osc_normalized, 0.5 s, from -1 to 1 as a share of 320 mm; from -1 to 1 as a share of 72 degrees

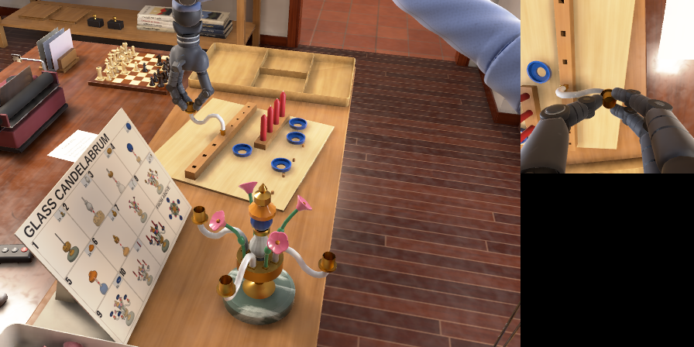R 501 -1052 113, 1 0 -100, 64 -77 0, 12, tips 0 -18 176, 15 16 177, -15 16 177. Base. Camera 961 223 861, -38 -71 -59, -89 46 3

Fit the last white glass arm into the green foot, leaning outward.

[-0.004, 0.045, 0.096, -0.001, 0.006, 0.207, 0.99, 0.000, 0.000, 0.000, 0.000, 0.000, 0.000, 0.000, 0.000, 0.000, 0.000, 0.000, 0.000]
